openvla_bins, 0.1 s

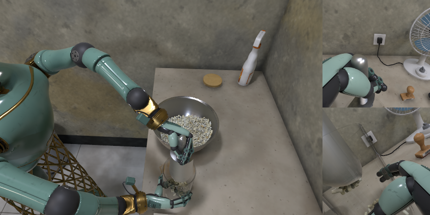R 52 258 723, 62 -42 66, 77 46 -44, 81, tips 13 -18 99, 18 89 103, 3 88 106. L 57 140 569, 12 99 -3, -98 12 -17, 0, tips 12 -45 100, 17 -33 102, 4 -40 104. Camera 771, 0 -68 -73

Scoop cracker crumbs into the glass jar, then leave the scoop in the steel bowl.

128 128 128 128 128 128 249 128 128 128 128 128 128 128 128 128 125 129 126 131 134 131 0 128 128 128 128 128 128 128 128 128
